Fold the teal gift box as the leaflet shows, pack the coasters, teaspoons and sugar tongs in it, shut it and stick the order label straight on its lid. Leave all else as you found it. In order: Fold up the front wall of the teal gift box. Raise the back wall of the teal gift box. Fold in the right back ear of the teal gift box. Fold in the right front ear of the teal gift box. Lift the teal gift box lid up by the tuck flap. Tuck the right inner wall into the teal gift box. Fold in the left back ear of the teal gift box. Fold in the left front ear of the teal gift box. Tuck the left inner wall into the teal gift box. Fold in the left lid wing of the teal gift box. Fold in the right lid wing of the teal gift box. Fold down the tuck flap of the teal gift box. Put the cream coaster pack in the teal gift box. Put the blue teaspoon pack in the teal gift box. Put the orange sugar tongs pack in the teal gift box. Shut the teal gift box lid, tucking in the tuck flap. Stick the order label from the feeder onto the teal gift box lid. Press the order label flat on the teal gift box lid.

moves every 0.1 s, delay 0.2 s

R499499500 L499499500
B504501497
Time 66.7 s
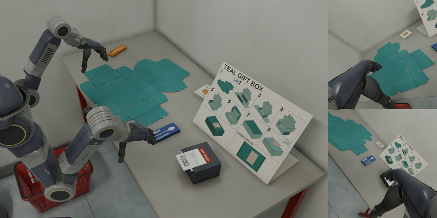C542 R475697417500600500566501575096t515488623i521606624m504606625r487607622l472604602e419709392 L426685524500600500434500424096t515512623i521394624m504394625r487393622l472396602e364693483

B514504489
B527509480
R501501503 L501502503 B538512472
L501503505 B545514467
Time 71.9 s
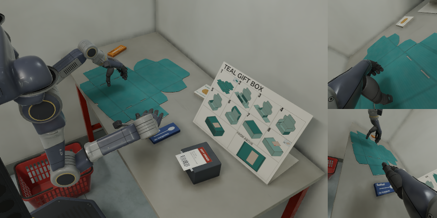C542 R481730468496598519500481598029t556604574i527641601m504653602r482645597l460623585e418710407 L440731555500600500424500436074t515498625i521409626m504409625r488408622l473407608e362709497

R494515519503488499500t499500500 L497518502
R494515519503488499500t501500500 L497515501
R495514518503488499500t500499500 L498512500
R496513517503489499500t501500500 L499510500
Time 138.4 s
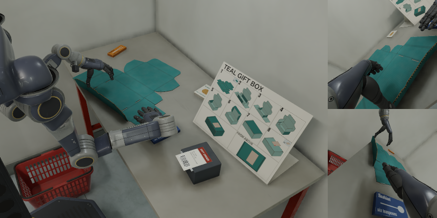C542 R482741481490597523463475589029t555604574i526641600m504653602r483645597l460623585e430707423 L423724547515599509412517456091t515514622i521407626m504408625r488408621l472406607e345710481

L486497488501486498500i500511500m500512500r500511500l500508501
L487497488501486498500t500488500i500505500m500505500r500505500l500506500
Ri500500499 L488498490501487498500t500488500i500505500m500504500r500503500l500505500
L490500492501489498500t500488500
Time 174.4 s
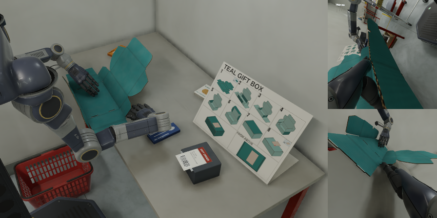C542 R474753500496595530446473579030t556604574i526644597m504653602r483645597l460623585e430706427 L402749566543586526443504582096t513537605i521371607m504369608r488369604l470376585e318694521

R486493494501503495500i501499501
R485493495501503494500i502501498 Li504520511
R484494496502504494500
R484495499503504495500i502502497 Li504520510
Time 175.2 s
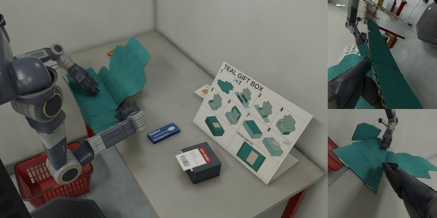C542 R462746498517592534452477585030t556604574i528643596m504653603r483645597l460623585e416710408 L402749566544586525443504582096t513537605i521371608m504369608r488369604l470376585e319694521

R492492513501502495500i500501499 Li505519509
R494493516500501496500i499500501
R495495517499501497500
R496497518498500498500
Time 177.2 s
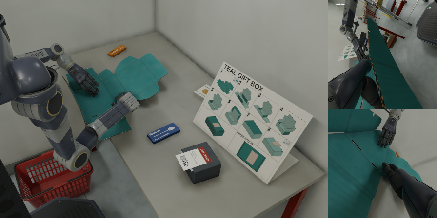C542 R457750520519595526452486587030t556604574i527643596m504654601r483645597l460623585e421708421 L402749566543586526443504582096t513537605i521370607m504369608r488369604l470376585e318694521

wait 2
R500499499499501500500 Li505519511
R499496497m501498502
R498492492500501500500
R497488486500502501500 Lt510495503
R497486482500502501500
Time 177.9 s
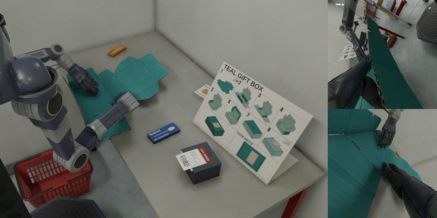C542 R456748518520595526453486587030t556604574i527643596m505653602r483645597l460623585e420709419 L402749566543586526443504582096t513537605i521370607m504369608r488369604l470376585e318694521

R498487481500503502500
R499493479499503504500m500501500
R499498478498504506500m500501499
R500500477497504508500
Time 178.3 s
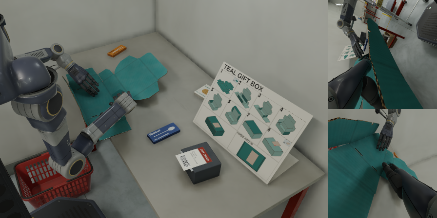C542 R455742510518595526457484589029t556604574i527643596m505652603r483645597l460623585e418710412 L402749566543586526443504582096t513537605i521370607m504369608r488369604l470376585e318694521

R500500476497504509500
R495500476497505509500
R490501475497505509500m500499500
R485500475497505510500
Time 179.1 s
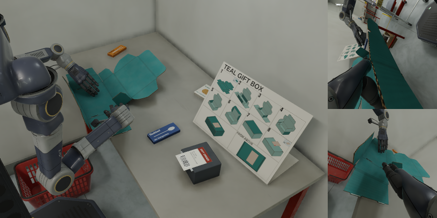C542 R447742487495598517474482595028t556604574i527643596m505649608r483645597l460623585e411709395 L402749566543586526443504582096t513537605i521370607m504369608r488369604l470376585e318694521

R481500475497505510500
R479502476498504509500m500499500
R477504478498504509500
R475505480499504508500m500503495 Li505518509
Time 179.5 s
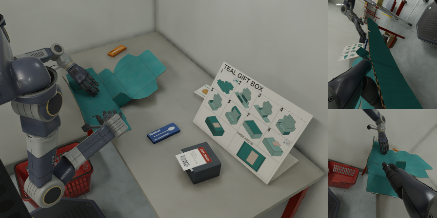C542 R438742475482597515485482597028t556604574i527643596m505651606r483645597l460623585e407706382 L402749566543586526443504582096t513537605i521370607m504369608r488369604l470376585e318694521

R475505481499504508500 L500513502501499501500
R475505481499503508500
R475505481499503507500
R474506482499503507500 L499512502
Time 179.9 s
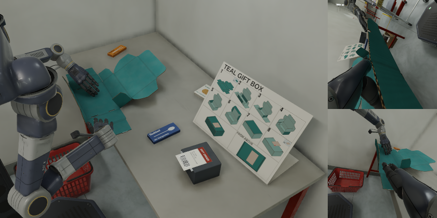C542 R425744465469594515493482598028t556604574i527643596m505650606r483645597l460623585e401699370 L402749566544586526443504582096t513537605i521371607m504369608r488369604l470376585e319694521

R474506485499503507500
R475506491500503506500 Li505517509
R475506497500502505500m500499500
R476506502500501504500m500503496
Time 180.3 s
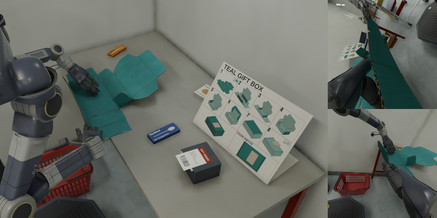C542 R413746458461591516500483598028t556604574i527643596m505650606r483645597l460623585e395691361 L402749566544586526443504582096t513537605i521371607m504369608r488369604l470376585e318694521

R479506505500501504500
R485506509
R490505513500500502500
R493504515 Li506516509
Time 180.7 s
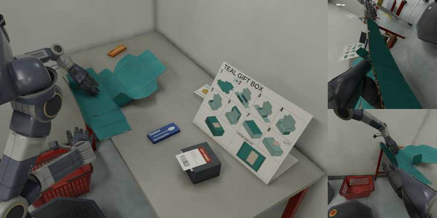C542 R404748459457589517502483598028t556604574i527643596m505650607r483645597l460623585e394690359 L402749566544586526443504582096t513537605i521371607m504369608r488369604l470376585e318694521

R496503515500500501500
R497502511
R498501507
hold
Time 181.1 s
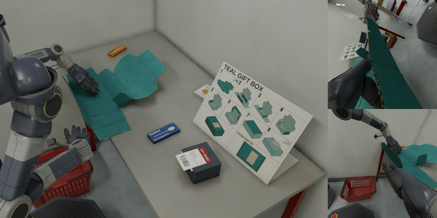C542 R402750464455588517502483598028t556604574i527643596m505650606r483645597l460623585e396693362 L402749566544586526443504582096t513537605i521371607m504369608r488369604l470376585e318694521

Lt510495503
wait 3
Li506516509
R501500502
hold
hold
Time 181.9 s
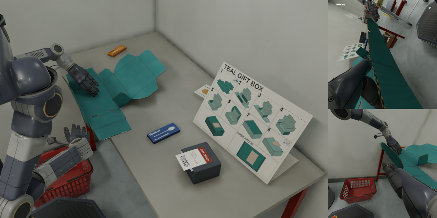C542 R401750465455588517502482598028t556604574i527643596m505650606r483645597l460623585e396693363 L402749566543586526443504582096t513537605i521371607m504369608r488369604l470376585e318694521

hold
R502500502 Li506515509
R504499502
R508498503
R511496504
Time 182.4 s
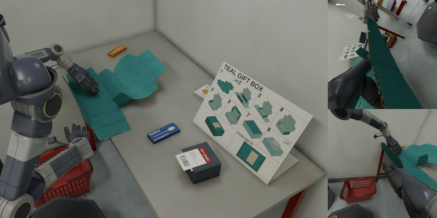C542 R402750465455588517502483598028t556604574i527643596m505650606r483645597l460623585e396694363 L402749566543586526443504582096t513537605i521370607m504369608r488369604l470376585e318694521

R513495505
R514495505 Lt509496503
R514495506
R513496506
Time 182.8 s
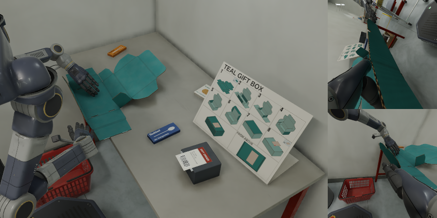C542 R407748467455588517502483598028t556604574i527643596m505650606r483645598l460623585e397696366 L402749566543586526443504582096t513537605i521370607m504369608r488369604l470376585e318694521

R513498508r499501499 Li506516509
R513500510
R513500511499500500500r498501498 Lt510497502
R512500511r498500500
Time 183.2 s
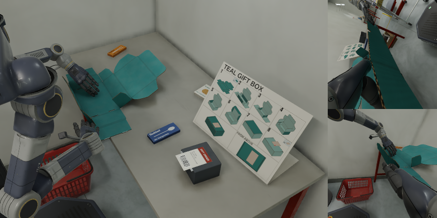C542 R412746469455588517502482598028t556604574i527643596m505650606r483645598l460623585e399699370 L402749566543586526443504582096t513537605i521370607m504369608r488369604l470376585e318694521

R511499511499499500500r498500499
R511498512499498500500r499501498
R509498513498497500500
R507498514498497500500m499504495r500501499
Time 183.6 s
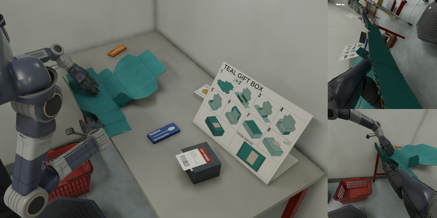C542 R417746474455588515501484599028t556604574i527643596m505650606r482644598l460623585e402703377 L402749566543586526443504582096t513537605i521370607m504369608r488369604l470376585e318694521

R505497515498497499500m499504494
R503496516498496498500m499504494 Lt509497502
R501494516497495498500m499504493r501499501
R500494516497494498500m499505492
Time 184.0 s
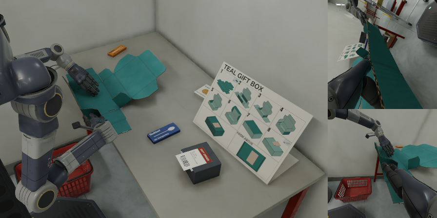C542 R420744480456589510495487599028t556604574i527643596m504650606r482645597l460623585e406706384 L402749566543586526443504582096t513537605i521370607m504369608r488369604l470376585e318694521

R498493515497492497500m500505492
R496492514496491496500m500505492
R495493514496491496500m501504492
R493495514496490495500m501501497 Li506515508
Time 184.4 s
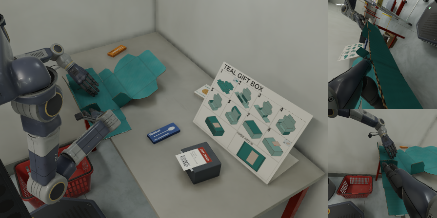C542 R420742485458591502485491598029t556604574i527643596m503652604r482644597l460623585e411709394 L402749566543586526443504582096t513537605i521370607m504369608r488369604l470376585e318694521

R492497513496489494500
R491499512496488493500m500499502
R491502510497488493500i501501500m500499502
R491504509497489493500m500500501
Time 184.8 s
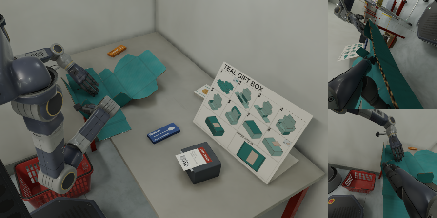C542 R417740490466594490470499595030t556604574i526643597m504654600r483644597l460623585e416710404 L402749566543586526443504582096t513537605i521370607m504369608r488369604l470376585e318694521

R493504506498492495500
R496503504500495497500i501501499
R498502502500497499500i501500500
hold
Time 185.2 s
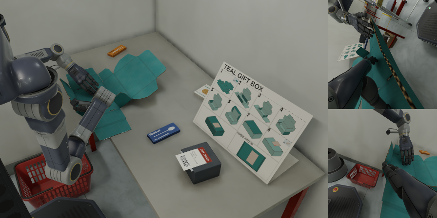C542 R414741492477596483457505590030t556604574i527644597m504654602r483644597l460623585e418710408 L402749566543586526443504582096t513537605i521370607m504369608r488369604l470376585e318694521

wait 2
Ri501499501
hold
Ri501499500
Ri501500499
Ri501499501 Li506515509
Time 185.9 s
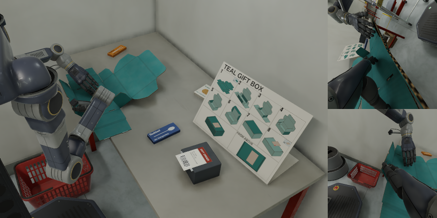C542 R414741493477596483455505589030t556604574i527644596m504654602r483644597l460623585e418710409 L402749566543586526443504582096t513537605i521370607m504369608r488369604l470376585e318694521

R503499499500502500500i500498502
R507498497501504502500
R512496493502508504500
R516496490503511504500
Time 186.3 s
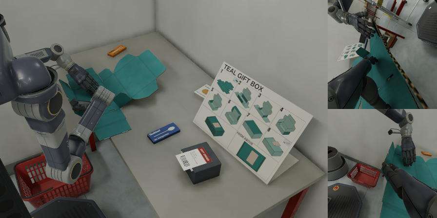C542 R414741492476596484457505590030t556604574i527643597m504654602r483644597l460623585e417710407 L402749566543586526443504582096t513537605i521370607m504369608r488369604l470376585e318694521

R515499487504511503500
R512504484506510501500i500501499
R511508481507510499500
R510508481507509498500
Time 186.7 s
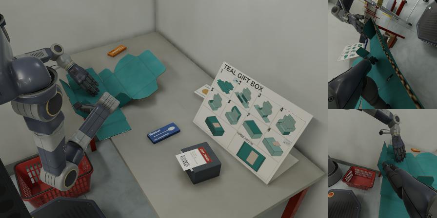C542 R421740487470595496473496596029t556604574i527642598m504654602r483644597l460623585e413710397 L402749566543586526443504582096t513537605i521370607m504369608r488369604l470376585e318694521

R506505488504505498500 Le507507493
R502502497501502499500 Le511511489
R501501501 Le511512489
R501503492503503499500 L500511502
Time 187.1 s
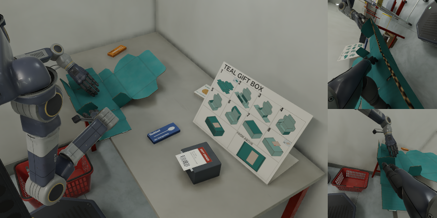C542 R424742481472596505482490598030t556604574i527643597m504654602r483644597l460623585e409707388 L402749566544586526443504582096t513537605i521371607m504369608r488369604l470376585e320696519

R503505479507506496500 L500509502
R504507470509508494500 L499504501
R503509468510509494500 L499498501i505514508
R502510468510508494500 L499491500501498501500t507497502
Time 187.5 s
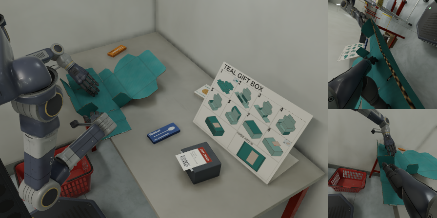C542 R425744475476596513487483598030t556604574i527643597m504654602r483644597l460623585e402703376 L402749566543586526443504582096t514537605i522371608m504369608r488369604l470376585e321697518

R501511470509508494500e480470464 L499486499t504498501
R500513470508508495500 L501479495501495500500t497501500i502503501
R500516470508508495500 L504473491500490501500t494502499i496490494
R501517469509509494500 L506470488500487501500i495487493
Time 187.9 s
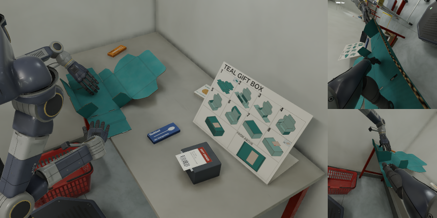C542 R426748463487595529498470595030t556604574i527643597m504654602r483644597l460623585e393690360 L402744566542587527441503581096t521534608i527384615m504369608r488369604l470376585e320697517

R500518470509508494500 L507468487500485501500t497502499i495489494
R500519476507507495500 L507468486499484501500
R501519484506505496500 L507470486499485501500
R501519493504503497500 L507477487499485501500
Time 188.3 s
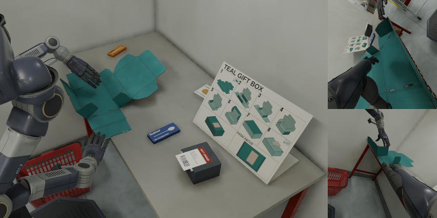C542 R427755450499591542507458591030t556604574i527643597m504654602r483644597l460623585e382682358 L405730561534587535426502567096t516536606i522371608m504369608r488369604l470376585e318699510

R501519499503502498500 L507483488499485501500
R500520501502501499500 L508488489499485501500
R500520502502501499500 L509492489499485501500
R500517502 L510494490499484500500
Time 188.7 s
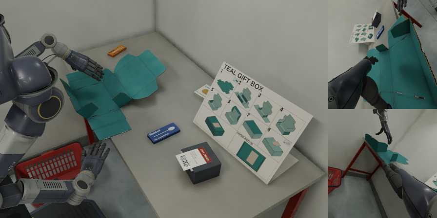C542 R428764448505588547509452587030t556604574i527643597m504654602r483644597l460623585e378685365 L407721556524588540412502548096t515537606i521370607m504369608r488369604l470376585e320702504

R500512501501500500500 L510493490500484500500
R500506500501500500500 L510493490500485501500
L510493490499485501500
R500501499 L510493490499485500500
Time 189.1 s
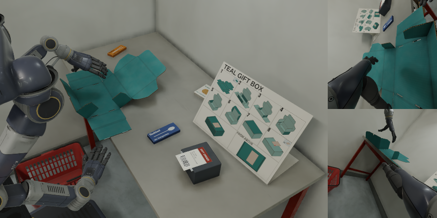C542 R428770449505587549510451586030t556604574i527643597m504654602r483644597l460623585e379689369 L411718552513589544403502526096t515537606i521370607m504369608r488369604l470376585e326705498

L510493491500485500500
L510493492500485500500e531508479
L511493492499485501500
L511494495498486500500e556504457
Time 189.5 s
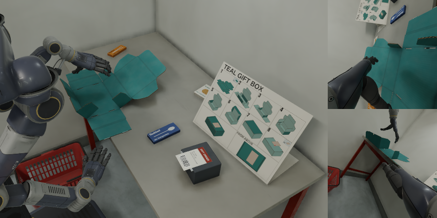C542 R428770449506587549510450586030t556604574i527643597m504654602r483644597l460623585e379689369 L415715549502589545400501503096t515537606i521370607m504369608r488369604l470376585e337709491

L511495498497489500500
L511494503497490500500
L516494505494490499500
L521493509492489498500
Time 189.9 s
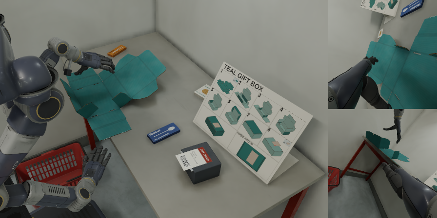C542 R428770448505587549510450586030t556604574i527643597m504654602r483644597l460623585e379689369 L421712547493592540402501481096t515537606i521370607m504369608r488369604l470376585e363708474

L525492512492488497500
L525491513492488497500
L524491512492489496500
L522492512492489496500
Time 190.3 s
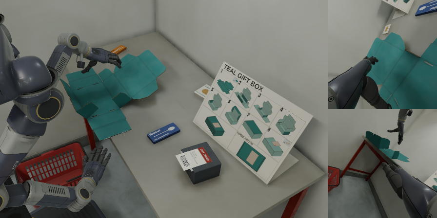C542 R428770449506587549510450586030t556604574i527643597m504654602r483644597l460623585e379689369 L430710551491596528406501466096t515537606i521370607m504369608r488369604l470376585e387699472

L516495509494492498500e525483504
L509496505497495499500
L503497502499498499500
hold
